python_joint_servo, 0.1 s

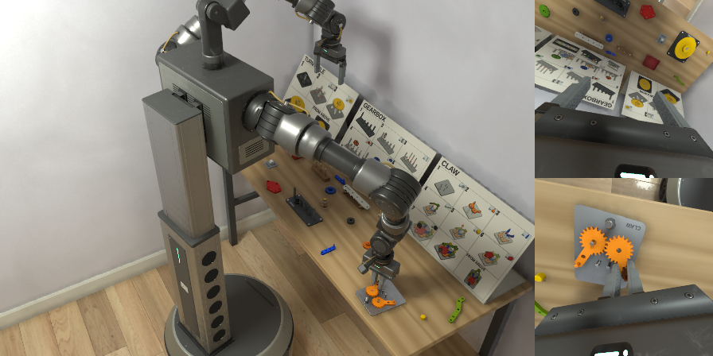R joints 58 80 -123 101 -26 -15 94, 231 -560 32, 0 0 -100, -16 99 0, 13. L joints 132 -10 -133 83 -43 46 -173, 537 -13 460, 0 0 -100, 0 100 0, 110. Torso joints 863. Base. Camera -776 -1215 1449, 49 59 -64, 75 -66 -2
right.servo_j([1.015, 1.389, -2.151, 1.755, -0.455, -0.259, 1.644])
right.gripper.move(0.013)
left.servo_j([2.299, -0.182, -2.315, 1.447, -0.744, 0.808, -3.011])
left.gripper.move(0.110)
torso.move(0.863)
base.move(0.000, 0.000, 0.000)

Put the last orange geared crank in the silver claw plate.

right.servo_j([0.997, 1.371, -2.154, 1.733, -0.434, -0.253, 1.644])
right.gripper.move(0.000)
left.servo_j([2.299, -0.183, -2.315, 1.446, -0.744, 0.809, -3.011])
